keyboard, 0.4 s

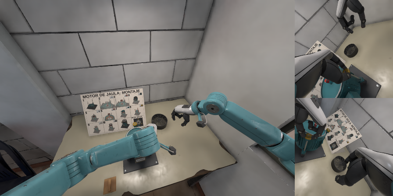R 172 445 341, -1 100 0, -69 0 73, 23, tips 15 20 124, 15 74 126, 6 43 74. L 21 476 250, 0 100 0, -9 0 -100, 3, tips 17 -34 124, 16 -61 125, 7 -44 67. Base. Camera 1432, 0 63 78, 100 0 0

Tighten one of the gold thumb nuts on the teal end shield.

R> x1 L> a1 f1 e21 x3 middle 0 0 -2
